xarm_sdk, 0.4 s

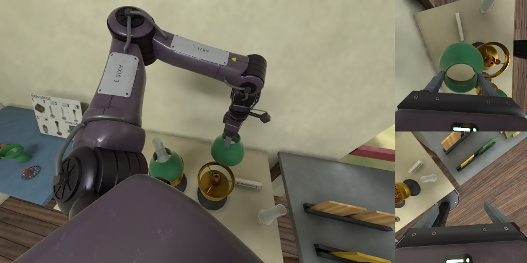R 354 -326 519, 0 0 -100, 0 -100 0, 110. L 465 202 365, 0 -1 -100, -97 -23 1, 79. Base. Head 44 48. Camera 112 59 797, 48 46 -74, 69 -72 0
right.set_servo_cartesian([353.8, -326.5, 518.7, 179.8, 0.2, 0.0])
right.set_gripper_position(850)
left.set_servo_cartesian([464.7, 201.7, 365.2, 179.7, -0.3, -76.8])
left.set_gripper_position(607)
base.move(0.0, 0.0, 0.0)
head.move(43.9, 47.8)

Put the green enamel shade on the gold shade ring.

right.set_servo_cartesian([351.7, -332.6, 517.6, 180.2, 0.1, 0.0])
left.set_servo_cartesian([463.1, 196.2, 367.8, 179.9, -0.1, -76.8])
left.set_gripper_position(529)
base.move(-30.6, -63.9, 7.0)
